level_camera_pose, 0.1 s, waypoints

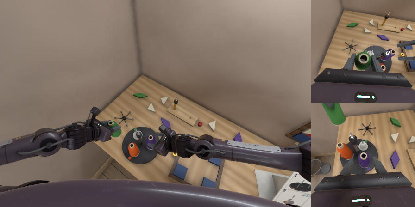R -5 690 260, -55 73 40, 59 0 81, 59. L -196 612 300, 35 75 57, 86 0 -52, 45. Base. Camera 831, 0 82 57, 100 0 0
R499673315445573540559500581059 L451653325535575557586500448045 B500500500

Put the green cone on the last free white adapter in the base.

R501669314445573541560500580059 L469658333554575539558500419036
